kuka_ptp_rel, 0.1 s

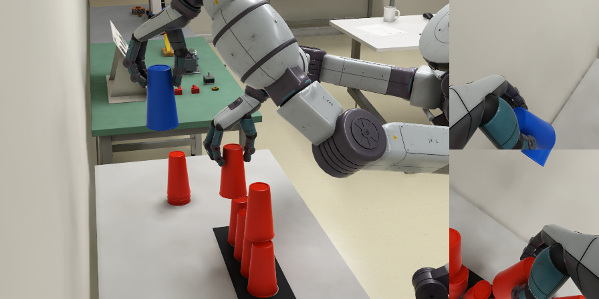R joints 131 23 -78 102 -115 84 -121, 764 109 283, 1 0 -100, 94 33 1, 51, tips 22 18 154, 30 89 154, 6 90 155. L joints 138 33 -48 63 63 -101 13, 909 301 558, 0 0 -100, -99 14 0, 51, tips 21 -20 153, 30 -91 154, 6 -91 154. Torso joints 272. Base. Camera 657 1653 964, 7 -92 -39, -100 -7 -2

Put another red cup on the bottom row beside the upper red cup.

R: PTP_REL {A1 0.10, A2 -1.43, A3 -0.21, A4 0.46, A5 -0.23, A6 0.25, A7 0.78}
R: GRIP(36.0)
L: GRIP(35.9)
